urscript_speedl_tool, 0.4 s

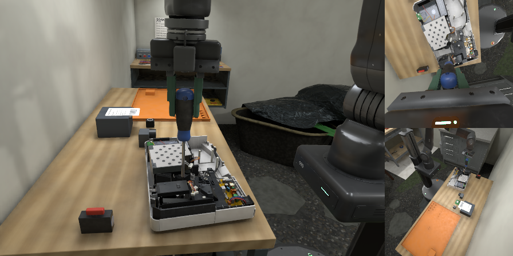R -8 145 404, 1 100 0, 100 -1 -3, 32. Camera 379, 2 41 91, 100 -5 0

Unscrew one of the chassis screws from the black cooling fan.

speedl(in_tool([-0.001, -0.003, 0.022, 0.00, 0.00, -0.03]), a=5)
rq_move(202)
